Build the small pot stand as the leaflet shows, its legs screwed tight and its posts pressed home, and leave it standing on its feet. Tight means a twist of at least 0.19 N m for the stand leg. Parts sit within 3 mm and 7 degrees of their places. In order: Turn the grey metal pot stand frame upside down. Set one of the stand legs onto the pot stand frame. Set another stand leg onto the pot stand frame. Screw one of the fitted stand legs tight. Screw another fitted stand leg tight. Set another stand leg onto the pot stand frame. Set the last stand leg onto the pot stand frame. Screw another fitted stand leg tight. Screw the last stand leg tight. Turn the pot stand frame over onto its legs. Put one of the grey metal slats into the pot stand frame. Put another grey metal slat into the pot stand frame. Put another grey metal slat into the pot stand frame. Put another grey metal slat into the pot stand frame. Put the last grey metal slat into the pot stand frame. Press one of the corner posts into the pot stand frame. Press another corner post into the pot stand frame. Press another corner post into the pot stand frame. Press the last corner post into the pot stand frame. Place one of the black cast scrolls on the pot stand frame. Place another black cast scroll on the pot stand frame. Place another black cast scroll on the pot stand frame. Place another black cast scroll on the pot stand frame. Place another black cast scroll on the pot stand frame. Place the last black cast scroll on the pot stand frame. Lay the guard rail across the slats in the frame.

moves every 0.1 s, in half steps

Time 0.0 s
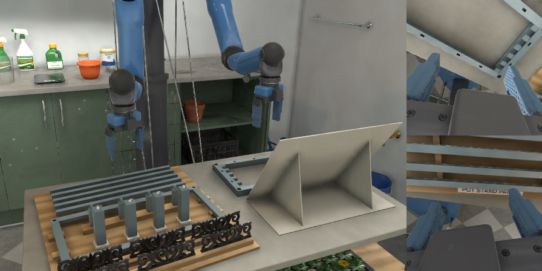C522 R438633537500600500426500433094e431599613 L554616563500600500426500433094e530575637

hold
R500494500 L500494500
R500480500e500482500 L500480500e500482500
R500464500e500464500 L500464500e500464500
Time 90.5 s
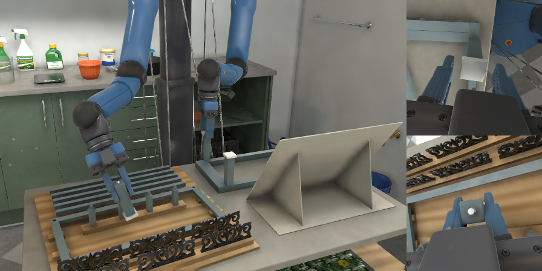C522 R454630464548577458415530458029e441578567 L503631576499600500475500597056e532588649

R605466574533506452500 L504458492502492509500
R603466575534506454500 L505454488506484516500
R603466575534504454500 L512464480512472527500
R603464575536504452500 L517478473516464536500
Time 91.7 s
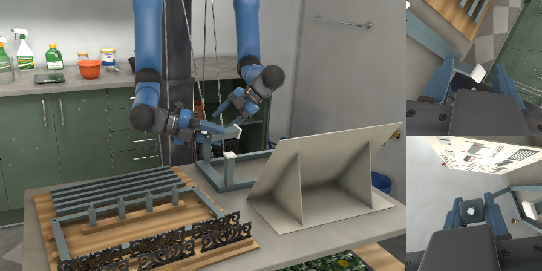C522 R515607511598521501479596519029e451588590 L514615557427568504441435548056e545583634

R518490516508496491500 L522482461520458540500
L522482461520458540500
L524482460520460540500
L525482458519460539500
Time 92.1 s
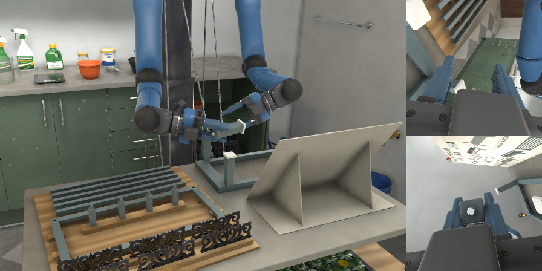C522 R517606513599517503483596522029e451588590 L520611548411543487455412518056e550582633

L528482459519458539500
R500498500 L529482460520458540500
L531482459520458540500
L530482457520460540500
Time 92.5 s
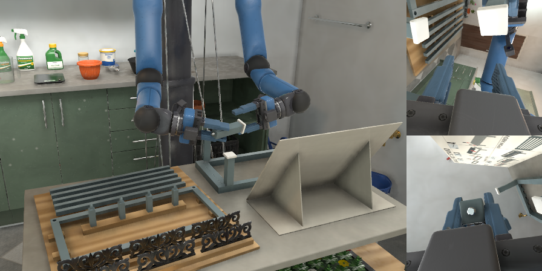C522 R517606513598517503483596522029e451588590 L526607539409519462483402493056e552583635

L529484460519462539500
L528486464516464536500
L520490473512472527500
L513494484508482516500
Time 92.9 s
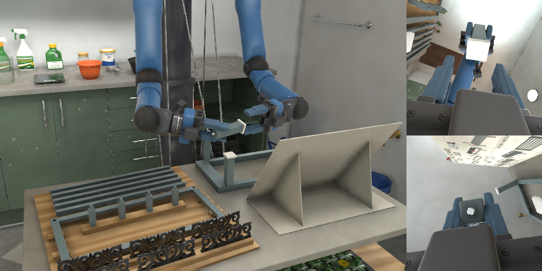C522 R517606513598517503483596522029e451588590 L532604531419502441512403480056e552584638

L506496492505490509500
hold
hold
L494502492
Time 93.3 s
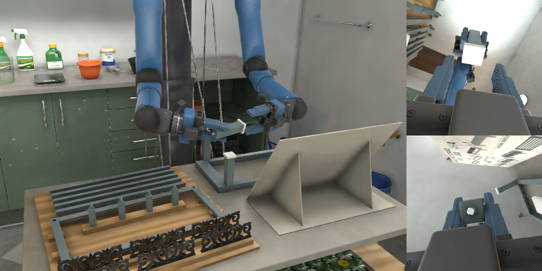C522 R517606513598517503483596522029e451588590 L533604530422500438517404478056e551585639

L483504483
L474504475499500498500
L470504470499498498460
L473502476500498500460
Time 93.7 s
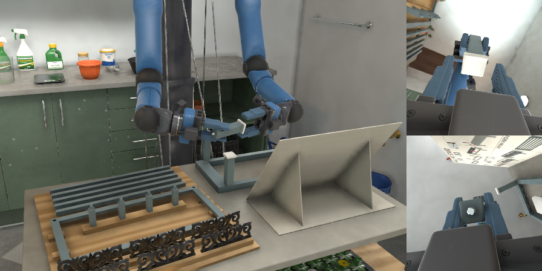C522 R517606513598517503483596522029e451588590 L528605525422500437517404479056e551583635

L480500485500500500460
L492498494500500500460
L500500500500500500461
hold
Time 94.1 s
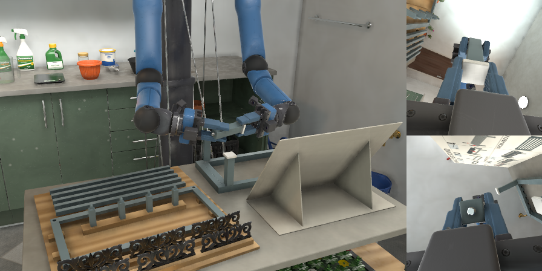C522 R517606513598517503483596522029e451588590 L526605522422500437517404479033e550582633

hold
hold
hold
R500498503500500500519
hold
